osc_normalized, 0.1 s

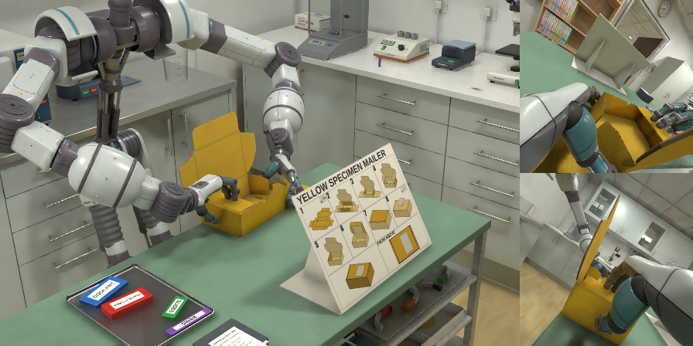R 611 -105 950, -5 57 -82, -7 82 57, 62, tips 22 19 153, 30 100 155, 6 102 154. L 593 101 912, 6 -92 -38, -100 -7 0, 119, tips 20 29 142, 30 -146 142, 6 -146 143. Base. Camera 1962 -1328 1905, -63 65 -42, 72 69 -2

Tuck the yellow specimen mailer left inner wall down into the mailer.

[0.002, 0.008, -0.012, -0.056, -0.008, 0.001, 0.03, 0.000, 0.000, 0.000, 0.000, 0.000, 0.000, 0.000, 0.000, 0.000, 0.000, 0.000, 0.000, 0.000, 0.000, 0.000, -1.00, 0.000, 0.001, -0.006, 0.000, 0.000, 0.000, 0.000, 0.000, 0.000, 0.000, 0.000, 0.000]
